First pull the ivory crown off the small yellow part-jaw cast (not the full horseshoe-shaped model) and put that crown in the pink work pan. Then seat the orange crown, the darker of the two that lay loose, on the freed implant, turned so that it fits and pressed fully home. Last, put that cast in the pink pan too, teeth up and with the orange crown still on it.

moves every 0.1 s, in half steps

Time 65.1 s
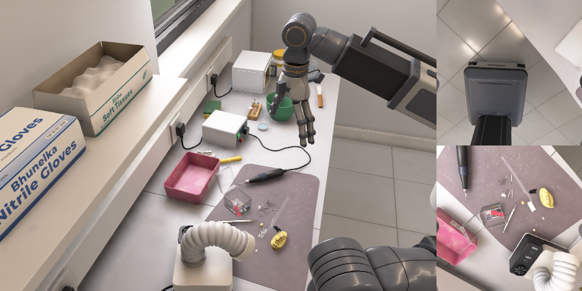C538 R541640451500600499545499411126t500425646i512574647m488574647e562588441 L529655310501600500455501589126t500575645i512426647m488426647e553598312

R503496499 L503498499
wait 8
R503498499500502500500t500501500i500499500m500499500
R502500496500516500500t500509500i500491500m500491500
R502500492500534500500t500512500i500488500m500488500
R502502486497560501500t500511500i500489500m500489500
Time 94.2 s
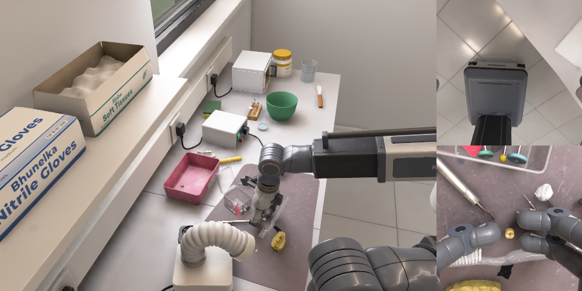C538 R525714438495599510559495581014t500484629i512514631m488515631e552648425 L529655310501600500455501589126t500575645i512426647m488426647e553598312

R503498499500478500500
R503498499500470500500
R503500499500468500500
R504500502500474500500
R504502502500482500500
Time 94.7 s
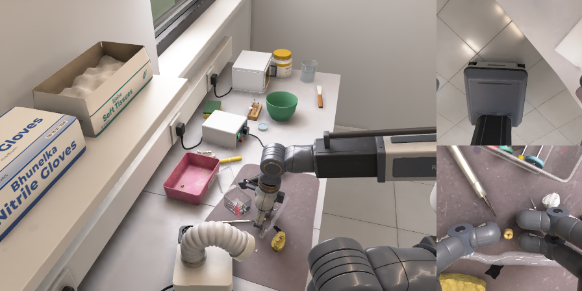C538 R525714438493599508538495592013t500484629i512514631m488515631e553648425 L529655310501600500455501589126t500575645i512426647m488426647e553598312

R503504499
R503504499
hold
hold
hold
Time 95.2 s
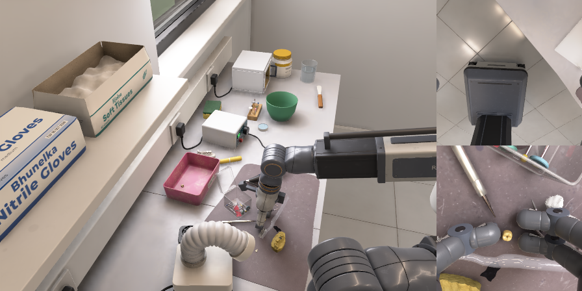C538 R525715438493599508535495594013t500484629i512514631m488515631e553649426 L529655310501600500455500589126t500575645i512426647m488426647e553598312

Rt500504500i500496500m500496500
Rt500505500i500495500m500495500
Ri500495500m500495500
Rt500504500i500495500m500495500
Rt500503500i500495500m500495500
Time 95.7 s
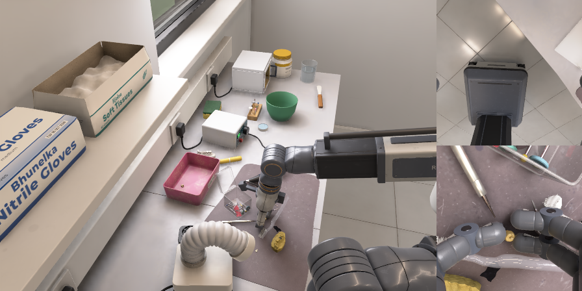C538 R525715438493599508535495594003t500489629i512509631m488509631e553649426 L529655310501600500455501589126t500575645i512426647m488426647e553598312

Rt500504500i500495500m500497500
Rt500500499i500500499m500499499
Ri500501499
Rt500502498i500499499m500497498
Rm500497499
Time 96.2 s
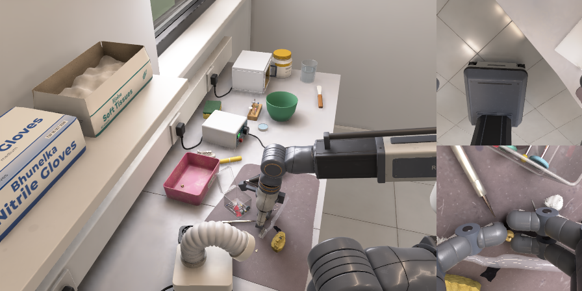C538 R525715438493599508535495594000t500490629i512506630m488508630e553649426 L529655310501600500455501589126t500575645i512426647m488426647e553598312

hold
R501492498
R501488498
R504480497500502500500
R504470495500508500500
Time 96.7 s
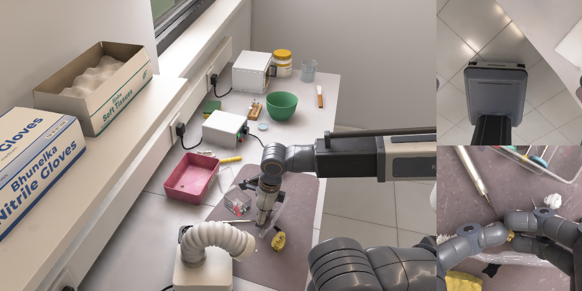C538 R525713438493599508535495593000t500490629i512504630m488508631e553648425 L529655310501600500455501589126t500575645i512426647m488426647e553598312

R509454485499522502500
R515444474497538501500
R518454466498548499500
R517472464498552499500
R518486462498554499500
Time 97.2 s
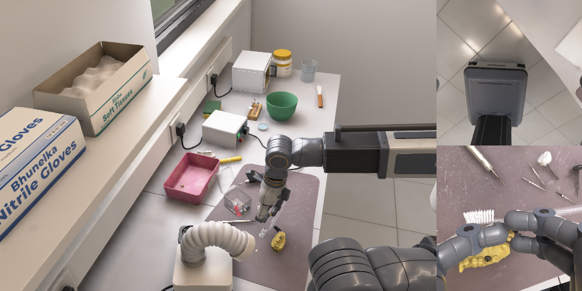C538 R529703431496600509564496576000t500490629i512504630m488508631e555639420 L529655310501600500455501589126t500575645i512426647m488426647e553598312

R520494461500554500500
R520496463500554500500
R520498463500554500500
R520498463500554500500
R520498463500554500500
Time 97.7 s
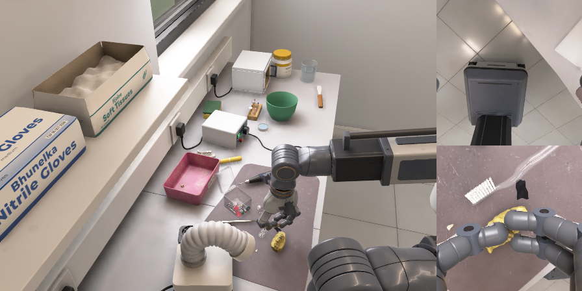C538 R534703421501600509593496537000t500490629i512504630m488508631e558639411 L529655310501600500455501589126t500575645i512426647m488426647e553598312

R517496468500546500500
R513496477501534498500
R508498488500518500500
R503498495500506500500
hold
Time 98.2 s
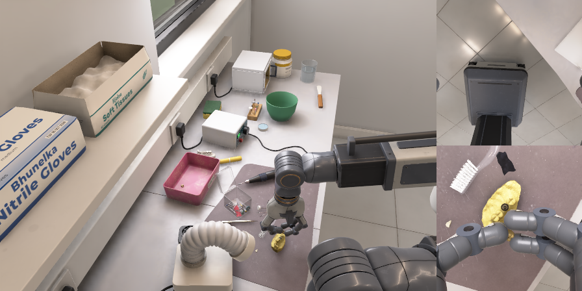C538 R536703416504599509599495511000t500490629i512504630m488508631e559639407 L529655310501600500455501589126t500575645i512426647m488426647e553598312

hold
R502504505496496503500
R499510511492494503500
R500518515489492504500
R497522516489492506500
